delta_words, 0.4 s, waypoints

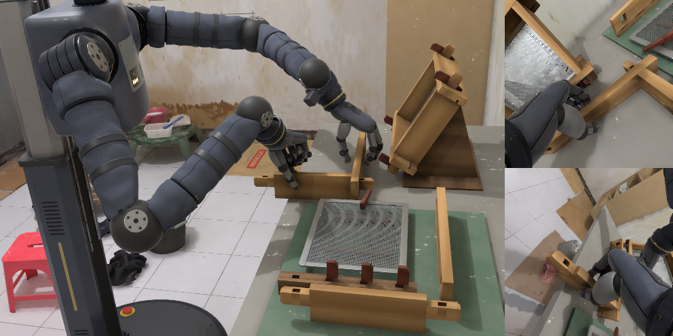R 54 550 1152, 33 94 -9, 26 0 97, 7, tips 15 28 125, 16 55 127, 7 45 63, -10 43 56, -22 42 51. L 206 548 1236, -1 100 0, -94 -1 33, 30, tips 15 -24 124, 20 -69 125, 4 -69 125, -13 -70 122, -28 -72 109. Camera 1413, -3 41 91, 100 8 0

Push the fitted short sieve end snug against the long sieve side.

R right 0 tipaway 0 open 12t500492499i498515500m500499503r500499502l500499501 L right 0 open 1t500500500i499499500m500500500r500500500l500500500
